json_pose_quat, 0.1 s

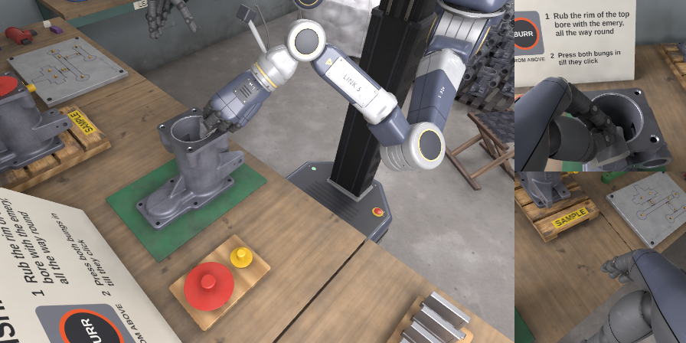R 499 -294 269, 11 33 -94, 47 -85 -25, 96, tips 15 -12 123, 21 106 124, 4 106 125, -13 107 122, -28 104 102. L 595 -33 198, 13 -58 -80, -98 -21 -1, 0, tips 17 -41 125, 25 -47 125, 7 -51 127, -10 -43 56, -22 -42 51. Camera 890 413 602, -47 -49 -73, -72 69 0
{"right": {"position": [0.499, -0.294, 0.269], "rotation": [0.151, -0.956, -0.232, -0.093], "gripper": 0.096, "thumb": [0.015, -0.012, 0.123], "index": [0.021, 0.106, 0.124], "middle": [0.004, 0.106, 0.125], "ring": [-0.013, 0.107, 0.122], "little": [-0.028, 0.104, 0.102]}, "left": {"position": [0.595, -0.033, 0.198], "rotation": [0.194, 0.739, -0.597, 0.246], "gripper": 0.000, "thumb": [0.017, -0.041, 0.125], "index": [0.025, -0.047, 0.125], "middle": [0.007, -0.051, 0.127], "ring": [-0.010, -0.043, 0.056], "little": [-0.022, -0.042, 0.051]}}

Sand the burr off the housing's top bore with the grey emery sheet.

{"right": {"rotation": [0.150, -0.956, -0.232, -0.093]}, "left": {"position": [0.617, -0.017, 0.195], "rotation": [0.194, 0.740, -0.597, 0.242], "thumb": [0.017, -0.064, 0.115], "index": [0.021, -0.039, 0.121], "middle": [0.005, -0.036, 0.119], "little": [-0.021, -0.042, 0.051]}}
